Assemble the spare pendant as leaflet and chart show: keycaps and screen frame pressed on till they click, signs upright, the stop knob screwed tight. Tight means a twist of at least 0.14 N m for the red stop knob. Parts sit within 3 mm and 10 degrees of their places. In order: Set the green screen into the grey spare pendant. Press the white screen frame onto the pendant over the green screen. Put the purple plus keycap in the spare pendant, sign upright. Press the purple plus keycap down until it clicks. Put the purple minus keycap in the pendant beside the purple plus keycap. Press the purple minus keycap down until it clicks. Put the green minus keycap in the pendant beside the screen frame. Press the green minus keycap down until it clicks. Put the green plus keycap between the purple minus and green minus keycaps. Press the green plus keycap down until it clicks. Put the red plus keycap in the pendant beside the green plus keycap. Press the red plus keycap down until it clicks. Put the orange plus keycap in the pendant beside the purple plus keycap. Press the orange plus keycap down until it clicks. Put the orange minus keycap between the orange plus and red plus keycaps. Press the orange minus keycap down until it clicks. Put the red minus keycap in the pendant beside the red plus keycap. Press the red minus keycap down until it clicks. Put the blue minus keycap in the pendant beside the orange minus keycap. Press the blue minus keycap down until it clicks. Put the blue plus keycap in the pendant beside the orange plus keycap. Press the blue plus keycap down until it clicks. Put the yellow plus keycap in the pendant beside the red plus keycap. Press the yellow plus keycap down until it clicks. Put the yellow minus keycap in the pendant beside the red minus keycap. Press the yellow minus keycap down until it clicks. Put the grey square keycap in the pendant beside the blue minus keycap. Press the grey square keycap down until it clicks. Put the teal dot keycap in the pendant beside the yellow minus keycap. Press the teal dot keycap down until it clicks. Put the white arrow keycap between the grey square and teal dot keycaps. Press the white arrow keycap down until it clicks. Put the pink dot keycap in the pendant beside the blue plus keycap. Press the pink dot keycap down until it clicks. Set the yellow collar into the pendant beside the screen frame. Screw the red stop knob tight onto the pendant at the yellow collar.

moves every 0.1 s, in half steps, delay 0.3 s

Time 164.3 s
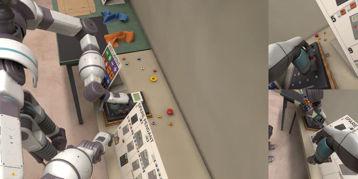C547 R466799428502600507536493593070t521513653i530603655m506604655e422681314 L491811500518598507408519466004t524460633i528428636m509444579e430746598

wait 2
L498500500
L497496497
L499498498
L502500499
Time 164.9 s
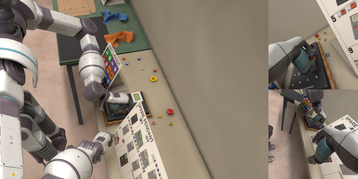C547 R466799428502600507536493593070t521513653i530603655m506604655e422681314 L491811500518598507408519466004t524460633i528428636m509444579e430746598

L504502501
hold
L501502504
L499502504
